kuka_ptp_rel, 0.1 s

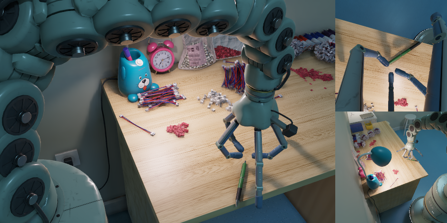R joints 50 14 29 16 -45 22 -124, 86 -496 27, 0 0 -100, 63 77 0, 21, tips 0 -18 165, 136 -44 167, 10 13 165, -9 13 165, -133 -43 171. Torso joints 20. Camera -365 -125 634, 72 -27 -63, -36 -93 0

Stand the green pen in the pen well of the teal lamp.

PTP_REL {A1 0.01, A2 0.11, A3 0.06, A4 0.00, A5 0.05, A6 -0.11, A7 -0.12}
GRIP(21.6)
SET_middle({middle_x 1.7, middle_y 1.6, middle_z 0.7})
SET_ring({ring_x -1.5, ring_y 1.3, ring_z 0.4})
SET_little({little_x 2.1, little_y 1.0, little_z 1.7})
